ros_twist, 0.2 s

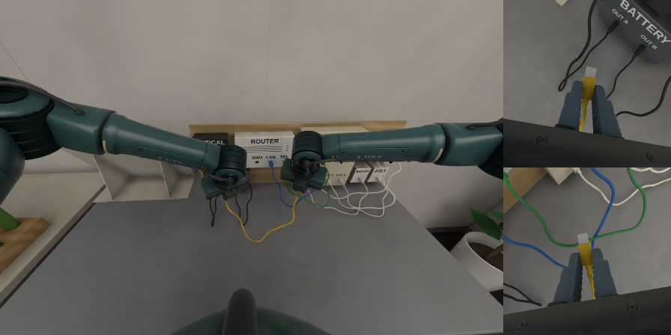R 499 -177 956, 36 -19 -91, -47 -88 0, 14. L 495 76 953, 46 25 -85, 48 -88 0, 14. Base. Camera 116 -4 1328, 80 -4 -60, -5 -100 0

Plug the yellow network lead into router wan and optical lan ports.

right_twist: {linear: {x: 0.100, y: 0.195, z: 0.056}, angular: {x: -0.06, y: -0.10, z: 0.69}}
right_gripper: {position: 0.000}
left_twist: {linear: {x: 0.114, y: 0.034, z: 0.056}, angular: {x: 0.00, y: 0.02, z: -0.69}}
left_gripper: {position: 0.000}
cmd_vel: {linear: {x: 0.000, y: 0.000}, angular: {z: 0.00}}
